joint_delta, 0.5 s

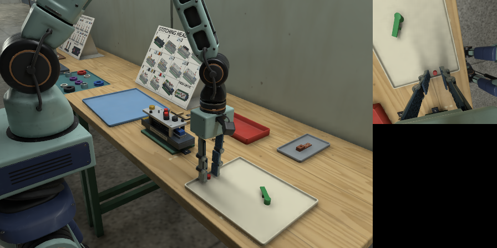R joints 13 35 -16 124 23 23 42, 377 -175 31, 0 0 -100, -100 -1 0, 33. Torso joints 431. Base. Camera -107 -693 522, 55 71 -45, 79 -61 1

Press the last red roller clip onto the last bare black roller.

R503505503499503495497474 B500500500
